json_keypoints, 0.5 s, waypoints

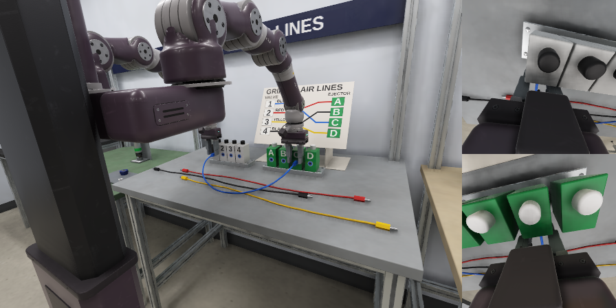R 585 -211 890, 1 0 -100, -1 -100 0, 35. L 589 209 888, 1 0 -100, -1 -100 0, 35. Base. Camera -306 -497 1200, 80 53 -28, 53 -84 -8
{"right": {"points": [584.4, -210.6, 1010.0, 585.7, -183.4, 890.0, 585.1, -237.9, 890.0]}, "left": {"points": [588.3, 208.5, 1007.8, 588.9, 181.3, 887.8, 589.4, 235.8, 887.9]}, "base": [0.0, 0.0, 0.000]}

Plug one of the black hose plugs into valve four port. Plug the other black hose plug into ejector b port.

{"right": {"points": [522.4, -228.1, 1047.7, 529.5, -201.8, 927.7, 515.3, -254.4, 927.7]}, "left": {"points": [527.4, 237.7, 1049.2, 534.6, 210.9, 929.3, 521.2, 263.8, 929.1]}, "base": [0.1, 0.0, 0.000]}
